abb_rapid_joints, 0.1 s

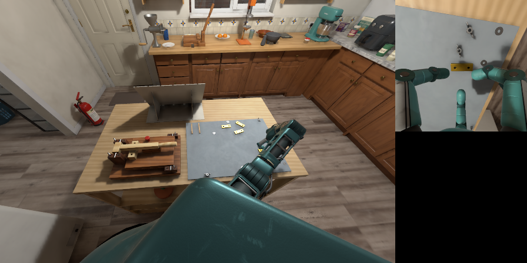R joints 111 53 54 20 -72 150, -110 -587 74, 0 0 -100, -15 99 0, 46, tips 0 -33 139, 26 15 136, -27 15 136. Torso joints 666. Base. Head -64 51. Camera 63 -69 695, 28 -56 -78, -90 -44 0
MoveAbsJ [111.3,53.1,53.7,20.0,-71.9,149.6], vmax, fine, tool0;
g_MoveTo 46.0;
Set_thumb [0.0,-33.0,139.3];
Set_index [26.2,15.1,136.3];
Set_middle [-26.6,15.4,136.5];
Set_torso [665.6];
Set_base [0.0,0.0,0.0];
Set_head [-63.9,51.1];

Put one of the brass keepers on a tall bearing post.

MoveAbsJ [111.4,52.8,50.4,20.5,-68.6,148.2], vmax, fine, tool0;
g_MoveTo 27.8;
Set_thumb [0.0,-29.7,140.3];
Set_index [19.5,11.0,133.2];
Set_middle [-20.0,11.8,133.4];
Set_head [-63.8,51.1];
